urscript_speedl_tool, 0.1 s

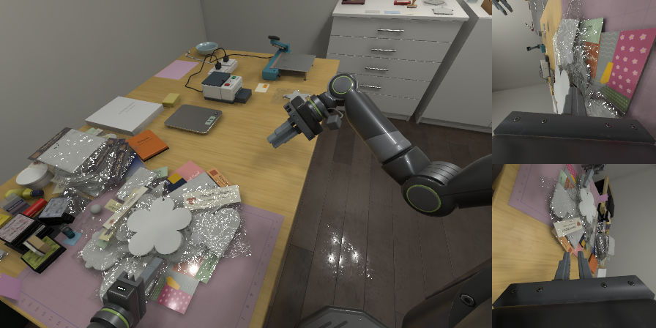R 51 414 473, -80 56 -20, -57 -82 -4, 14. L -249 546 199, 23 38 90, -20 92 -34, 0. Camera 1352, -5 73 69, 100 6 0

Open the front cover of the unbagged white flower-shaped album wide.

speedl(in_tool([0.000, 0.000, 0.000, 0.00, 0.00, 0.00]), a=5) # right
rq_move(223) # right
speedl(in_tool([-0.006, 0.012, 0.037, 0.00, 0.00, 0.00]), a=5) # left
rq_move(254) # left
